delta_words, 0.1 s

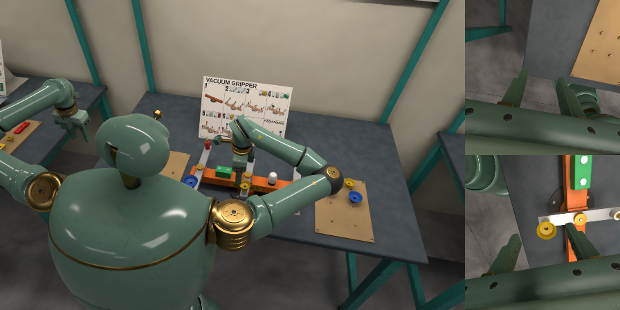R 47 806 686, -1 100 1, 10 0 99, 70. L -554 777 822, 0 100 0, 98 0 -19, 45. Base. Camera 1019, 2 72 69, 100 -3 0

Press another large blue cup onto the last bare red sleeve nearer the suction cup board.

R right 22 down 9 away 1 cw 2 L right 0 tipaway 0 B500500500
